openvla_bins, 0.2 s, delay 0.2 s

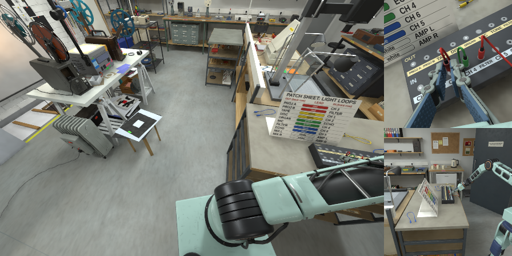R 835 167 691, 35 -11 93, 89 35 -30, 10. Base. Camera 1588, 0 -65 -76

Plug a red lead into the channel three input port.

128 129 129 128 128 128 0 128 128 128
